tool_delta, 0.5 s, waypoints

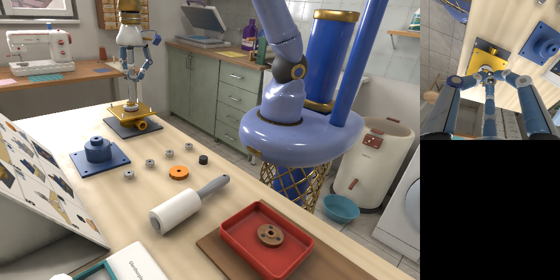R -222 219 797, 1 100 -1, -84 0 -55, 15, tips 0 -15 146, 15 8 146, -13 7 146. Base. Camera 410, 3 48 88, 100 -6 0

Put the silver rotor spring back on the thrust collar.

R454508507500499498486t500508496i489494494m511495495 B500500500
